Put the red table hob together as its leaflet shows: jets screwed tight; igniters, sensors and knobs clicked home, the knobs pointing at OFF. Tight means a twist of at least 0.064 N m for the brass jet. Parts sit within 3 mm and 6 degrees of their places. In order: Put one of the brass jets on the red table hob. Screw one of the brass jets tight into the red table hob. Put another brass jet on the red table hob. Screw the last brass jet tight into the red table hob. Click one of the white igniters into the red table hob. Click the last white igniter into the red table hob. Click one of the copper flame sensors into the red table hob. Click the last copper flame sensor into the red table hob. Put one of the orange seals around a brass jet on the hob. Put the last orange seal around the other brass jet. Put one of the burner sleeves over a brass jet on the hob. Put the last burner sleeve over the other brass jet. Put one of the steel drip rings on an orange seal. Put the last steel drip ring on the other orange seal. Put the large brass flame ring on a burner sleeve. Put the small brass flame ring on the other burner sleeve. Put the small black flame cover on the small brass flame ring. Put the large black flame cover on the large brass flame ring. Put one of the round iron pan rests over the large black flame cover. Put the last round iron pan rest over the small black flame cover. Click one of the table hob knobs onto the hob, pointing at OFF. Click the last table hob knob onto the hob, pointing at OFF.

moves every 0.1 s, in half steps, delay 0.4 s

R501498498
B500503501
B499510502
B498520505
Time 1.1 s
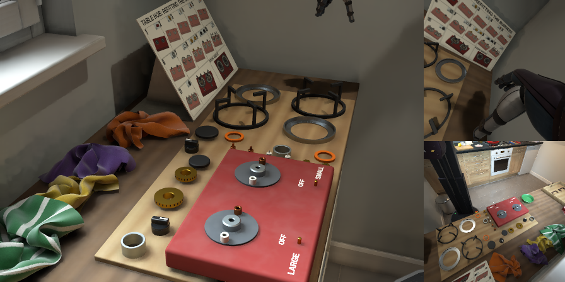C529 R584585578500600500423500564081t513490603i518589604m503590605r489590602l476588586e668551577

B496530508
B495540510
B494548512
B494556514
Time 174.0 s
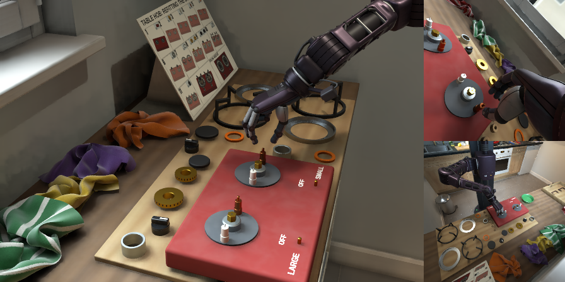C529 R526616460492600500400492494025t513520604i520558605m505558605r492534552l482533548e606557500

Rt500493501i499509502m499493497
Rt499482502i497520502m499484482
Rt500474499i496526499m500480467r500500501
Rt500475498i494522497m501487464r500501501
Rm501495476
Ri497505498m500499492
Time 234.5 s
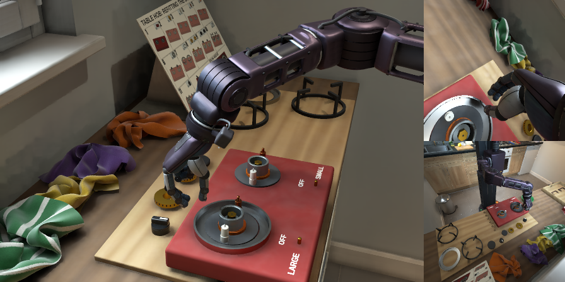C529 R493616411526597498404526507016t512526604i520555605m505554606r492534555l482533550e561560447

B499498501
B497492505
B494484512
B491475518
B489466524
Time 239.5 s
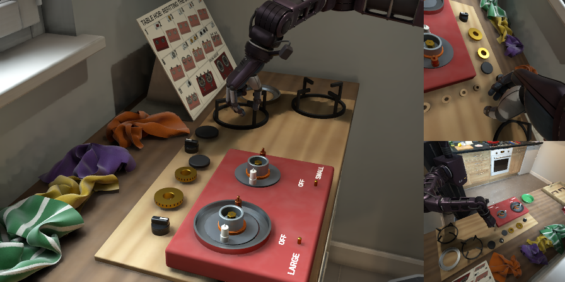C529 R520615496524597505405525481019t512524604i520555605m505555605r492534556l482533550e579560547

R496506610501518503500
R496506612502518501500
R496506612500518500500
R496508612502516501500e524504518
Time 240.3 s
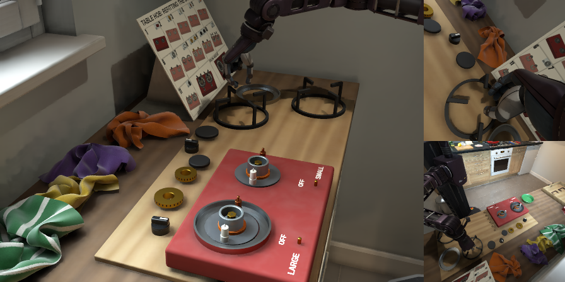C529 R519617540524597498403524505019t512524604i520555605m505555605r492534556l482533550e594564563

R498560577502508501500
R499560569501506503500
R501552551501504503500
R501538530
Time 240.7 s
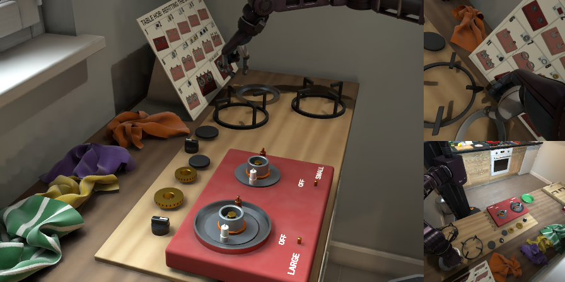C529 R518620562523597496404523515019t512524604i520555605m505555605r492534556l482533550e597565565

R501520511
R501506503
hold
hold
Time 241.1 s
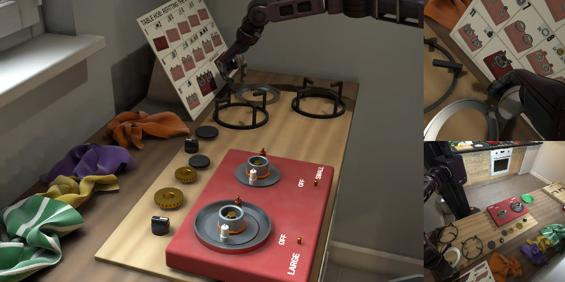C529 R517632576522597495405523519019t512524604i520555605m505555605r492534556l482533550e595569563

R501506496
R504514495500502500500
R504520495
R503518497
R501516496
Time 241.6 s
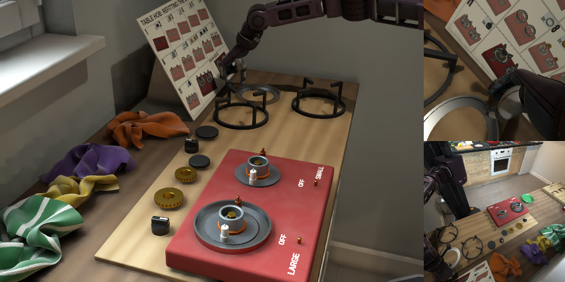C529 R517634577522597496404522519019t512524604i520555605m505555605r492534556l482533550e594571563

R501510496
R501506498
R503502499
R503502499
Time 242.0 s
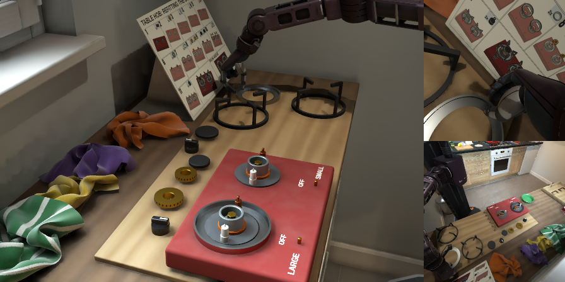C529 R517638577522597496405523520019t512524604i520555605m505555605r492534556l482533550e594572562

hold
Rt501505500i500497501m500495500
hold
Rt500505500i500496500m500495500
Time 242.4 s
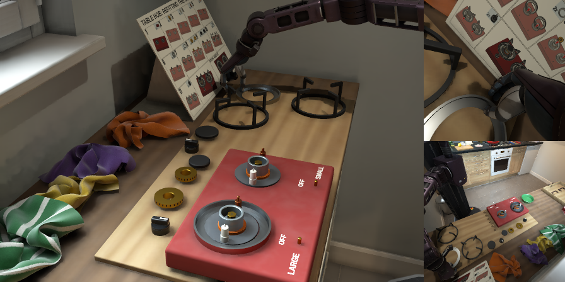C529 R517639577522598495405522520019t512524604i520555605m505555605r492534556l482533550e593573562

Rt500504500i500494500m500495500
Rt500504500i500494500m500495500
Rt500504500i500495500m500495500
Rt500505500i500494500m500495500
Rt500501500i500498500m500499500
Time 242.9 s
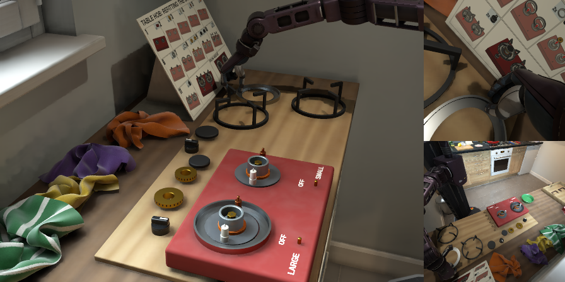C529 R517639577522598495405522520010t513528604i520552606m505550605r492534556l482533550e593573562

Rt501510496i499496498m500495497r500500499l500500499
Rt502519491i498493495m499491494r500500497l500500498
Rt503525487i498491494m499489493l501500498
Rt503524488l501500498
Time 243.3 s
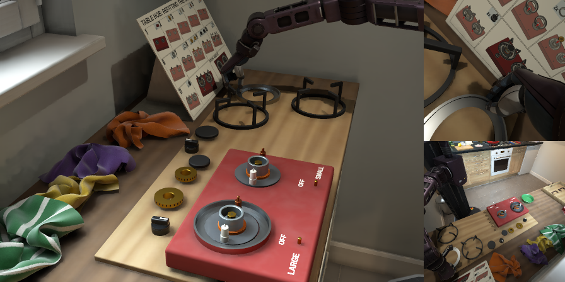C529 R517640577522597495405522520001t513531605i520545606m505545606r492534556l482533550e593573562

Rt503524489i497489495m500489494r500500498l501501498
Rr500500498
Ri497488495r500500498l500500498
hold
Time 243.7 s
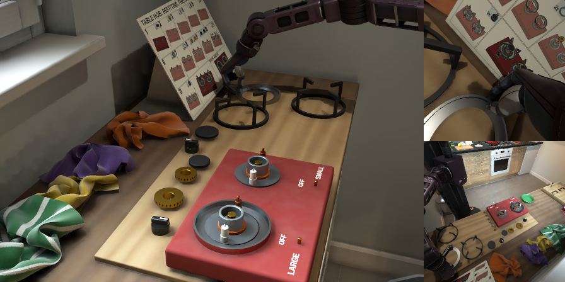C529 R517640577522597495405522520000t512533604i520543605m504544605r492534553l482533548e593573562

Rr500500498l500500498
hold
hold
R503496499r500501498l500501499
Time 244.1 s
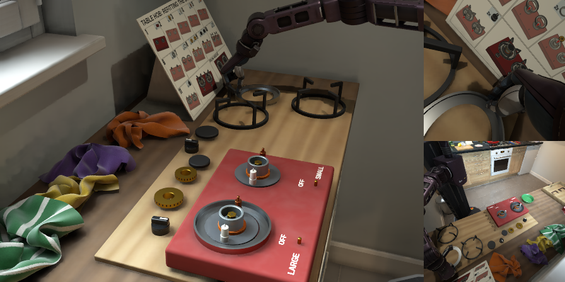C529 R517640577522597496405522520000t513533604i518544605m507543605r492534551l483533546e593573562

R503492499
R501484498
R502476494
R501468492
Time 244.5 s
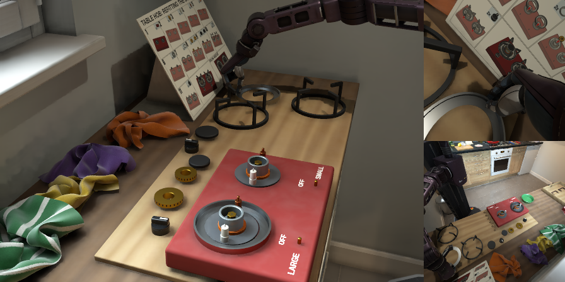C529 R517640577522597496405522520000t513533604i519543605m507543605r492533549l482533544e593573562

R502460488i498489495r499501499l500501499
R501448484
R502438480
R501428477
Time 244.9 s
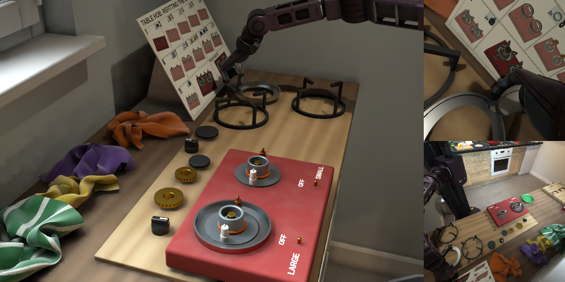C529 R517637577522597496405522520000t513533604i519543605m507543605r492534548l482534544e594572562

R500430473
R499438470
R497456463499500497500
R497474451e492486493
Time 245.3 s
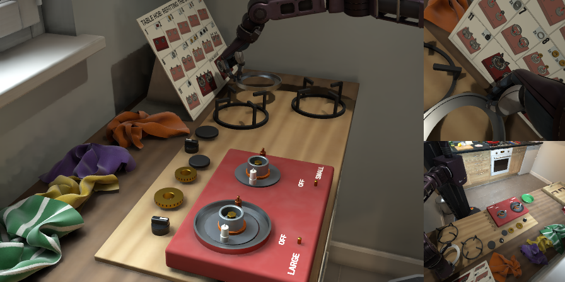C529 R517627574522598496405522520000t513533604i520543605m507543605r491535547l482535543e596569564

R497488432e490488493
R497492417i497490495m497488493r500501500e490492493
R496492406e485490487
R495492404e480492483
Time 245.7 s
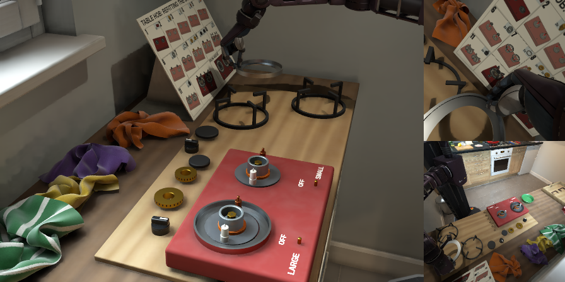C529 R516616568522597495405523520000t513533604i520543605m507543605r491535547l482535543e597565565

R494490401m500490495e474490477
R494492400
R494492401
R494492401t502525488m497488493
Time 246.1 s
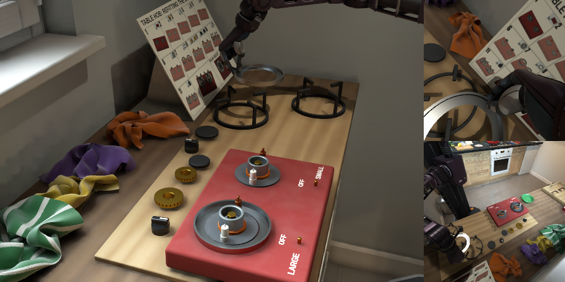C529 R515615552522597495405523520000t513533604i519544605m504543604r491536547l482535543e595563563

R492492401
R492492401
R494492401m500491495
R494492401e462486448
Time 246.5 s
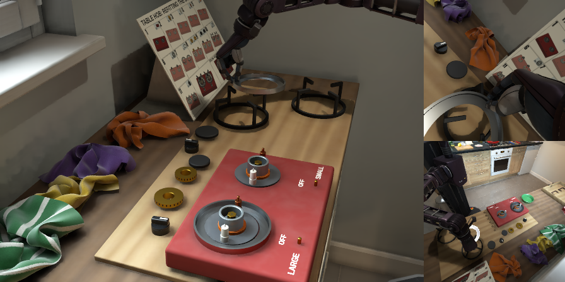C529 R513613533523597495405523520000t513533604i519544605m507543605r491536547l482535543e589561558

R494494400
R496494400499498497500
R498498401t502524488m499489494e466482435
R496496400e468478429
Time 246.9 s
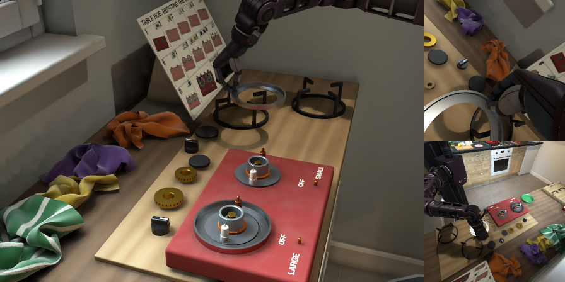C529 R511612513523597495405523520000t513533604i519544605m504543605r491536547l482535543e582560550

R494494400e471480426
R494494401m501491495e474484423
R496496402e477484419
R498498403e480492418
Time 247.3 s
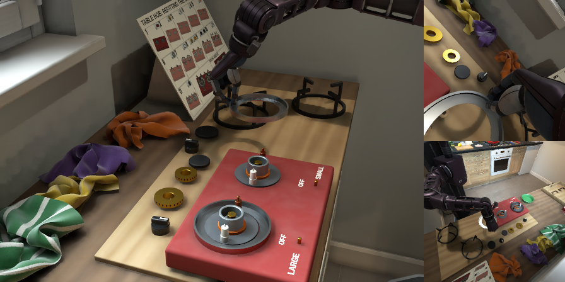C529 R510612494524597495405525519000t513533604i519544605m504543605r491536547l482535543e574557538

R498502407m496488493
R496506415
R496508427
R498514441
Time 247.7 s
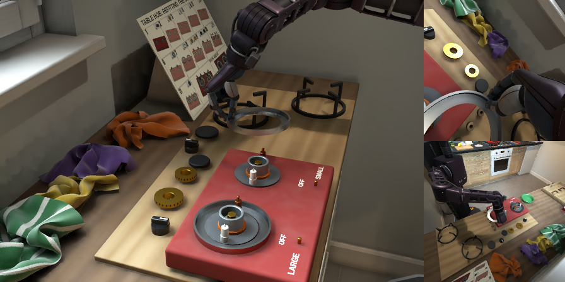C529 R508611475524597495405525519000t513533604i519544605m507543605r491536547l482535543e569553522

R499516458
R500518473
R500514485
hold
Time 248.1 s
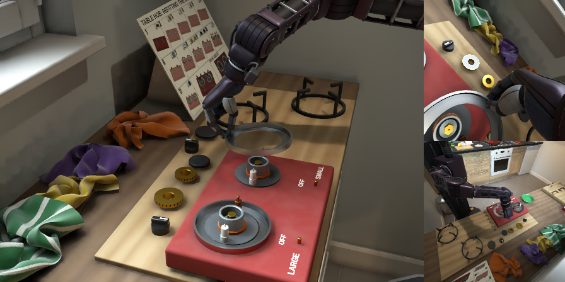C529 R507613459524597495405525519000t514533604i519544605m507543605r491536547l482535543e566555507

Rt501524488i499490496m497487492
hold
hold
R507494504508500509500i497492497m500490495
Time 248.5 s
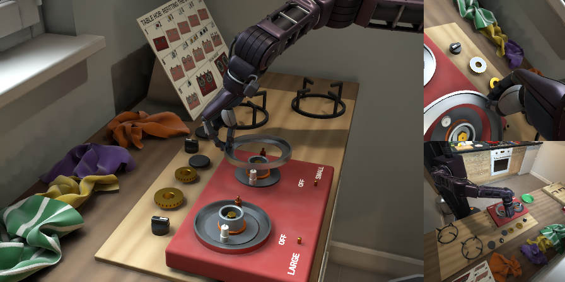C529 R507616454524597495405525519000t513533604i519544605m507543605r491536547l482535543e565558501

R512492510512500514500
R510502509511500512500
R505520504i498490495m497487492
R501534498e499512491
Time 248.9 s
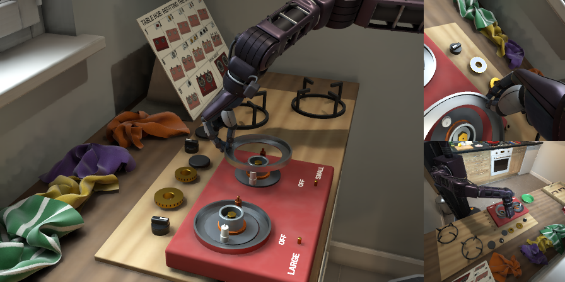C529 R507616454524597495405524519000t513533604i521544605m504543605r491536547l482535543e565558501

R501538498
R502534501i498491496m498488493
R504530501
R503524499m499489494
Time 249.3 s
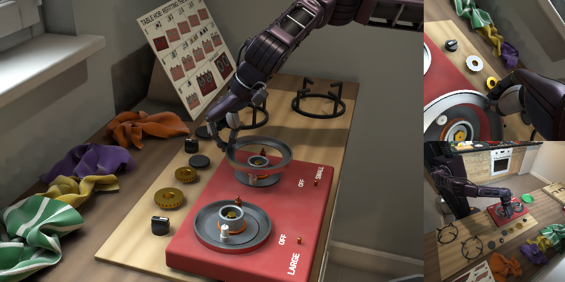C529 R508618456517599501404517520000t514534604i520544605m506543605r491536547l482535543e566557503

R501520498
R503516499i497492497m500491495
R503512499m503495497
Rt500524488i497490496
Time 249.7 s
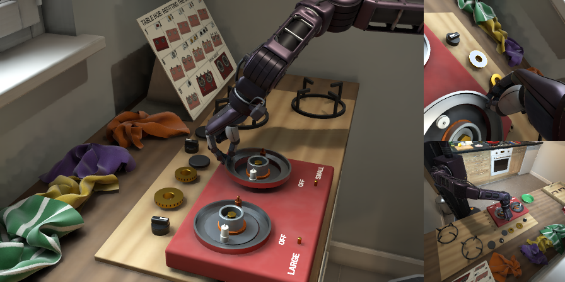C529 R507625456517598501404517521000t514534604i521544605m505543605r491536547l482535543e565560502

Rt500523489i497489495m502492496
Rm500489494
hold
hold
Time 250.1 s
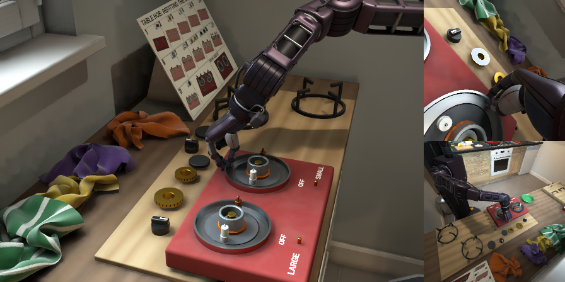C529 R507629456517598501404517521000t514534604i520545605m504543605r491536547l482535543e565562501

R503500497
hold
R506500496
hold
R503500497
Rt499523489i498488495m500490495
hold
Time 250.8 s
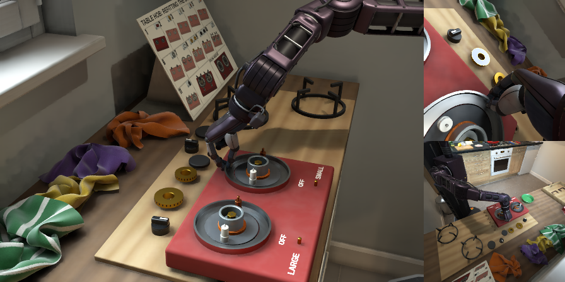C529 R507629456517598501404517521000t513534604i519545605m504543605r491536547l482535543e565562501

hold
Rt499512495i499494498m498494497
R503498499t501500500i500501500m498499500
Rt501498500i500503500m499502500
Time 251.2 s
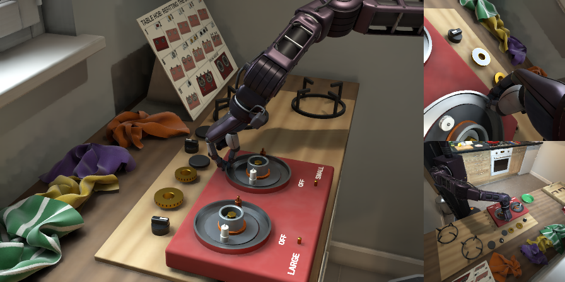C529 R508629455517598501404517520000t513534604i519544605m505543605r491536547l482535543e565562501

Rt501497500i500505500m500504500
Rt500494500i500508500m500509500r500500501l500500501
Rt499493500m499509500r500499504l500498504
Rt499496500i501507500m500506500r500499503l500499503
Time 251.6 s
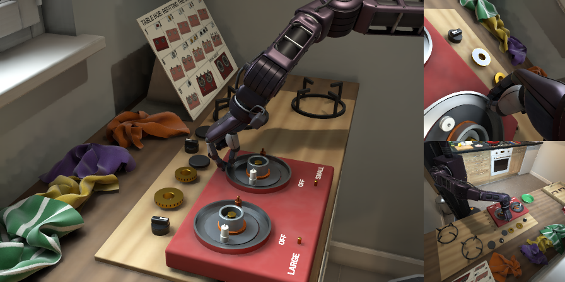C529 R508628455517598501404517520000t513533604i519545605m506544605r491536547l482535543e565562501

Rm500502500r500499505l501498504
Ri502504501r500500503l500500502
hold
R503490499i501503501r500500502l500500501
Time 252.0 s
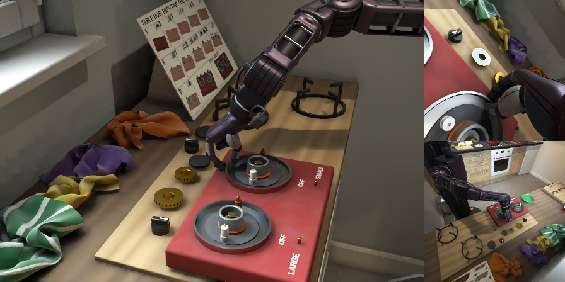C529 R508628455517598501404517520011t513527604i519551605m505552605r491536548l481535544e565562501

R503474499l500500501
R503456499i500501500
R504442499i499498500r500500501l501500501
R503440499i499497500
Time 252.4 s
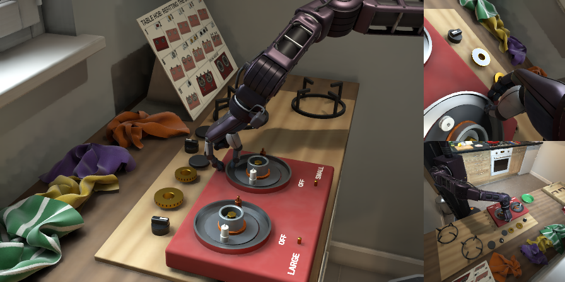C529 R508628455517598501404517521015t513526604i520554605m505554605r491535553l481534548e565562501

R503444499r500499501
R500460500
R503478499l500499501
Re500490494
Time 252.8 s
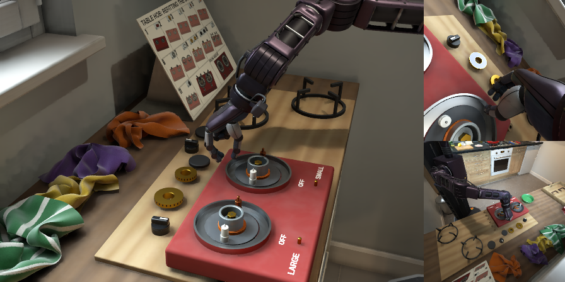C529 R508621455517598501404517520016t513526604i520556606m505554605r491535554l481534549e565558502

R503498499
hold
hold
hold
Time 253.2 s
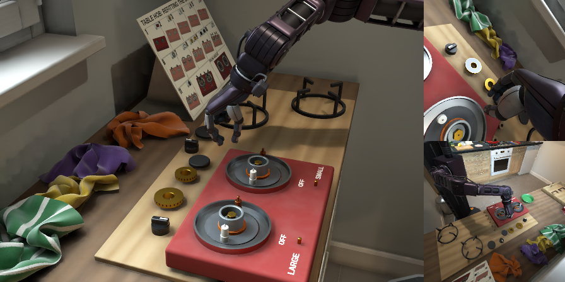C529 R508613455517598501404517521015t513526604i520553606m505554605r492534555l482533549e566555503

hold
B502503497
B506512490
B513525479
R501500492502500501500 B521537468
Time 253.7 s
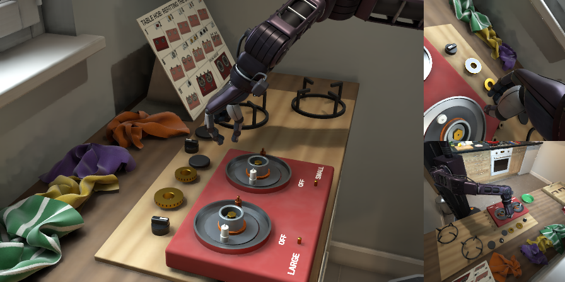C529 R508613455517598501404517521015t513526604i520553606m505554605r492534555l482532550e566554502

R501500492 B527546459
B530551455
B531553453
B530552454
